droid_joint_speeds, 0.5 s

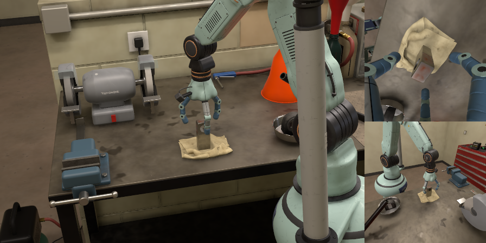R joints 12 11 120 2 42 32, 383 -80 95, 0 0 -100, 71 -70 0, 97, tips 0 -57 147, 48 28 147, -49 28 147. Torso joints 288. Camera -303 978 786, 51 -71 -48, -82 -56 -5

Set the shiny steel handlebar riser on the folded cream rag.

[0.02, -0.21, -0.19, -0.01, 0.40, 0.00, 0.30, 0.000, 0.000, 0.000, 0.000, 0.000, 0.000, 0.000, 0.000, 0.000, 0.000]
